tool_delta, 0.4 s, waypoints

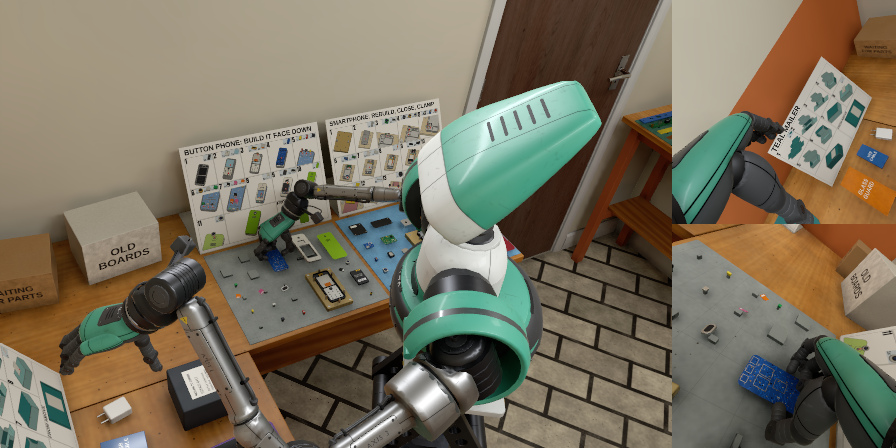R -41 1269 1328, 5 99 -9, -88 0 -47, 24, tips 17 19 107, 16 73 108, 6 44 67, -10 42 59, -22 41 54. L -243 806 600, 0 100 0, 100 0 -9, 96, tips 15 12 123, 21 -106 124, 4 -106 125, -13 -107 122, -28 -104 102. Base. Camera 2098, 7 64 76, 99 -11 0

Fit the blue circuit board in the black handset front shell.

R501499492500500500485t500502500i500496499m500500500r500499501l500500500 L500500500 B500500500
